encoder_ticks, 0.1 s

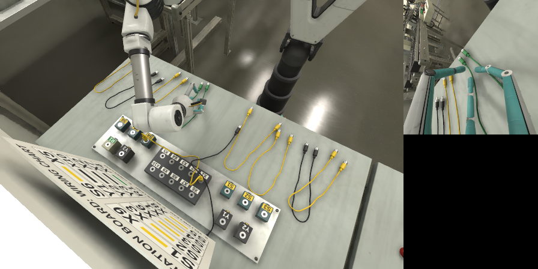R joints 80 47 -112 78 -72 108 -159, 329 -309 26, -78 -12 -62, 61 10 -79, 25, tips 0 -22 199, 15 9 200, -15 9 199. Torso joints 407. Base. Camera 772 -46 688, -40 -22 -89, -45 89 -2
2962,2588,772,2935,1227,3274,241,25,0,-22,199,15,9,200,-15,9,199,407,0,0,2048

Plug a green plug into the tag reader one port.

2971,2611,776,2972,1232,3278,261,26,0,-22,199,15,9,200,-15,9,199,407,0,0,2048
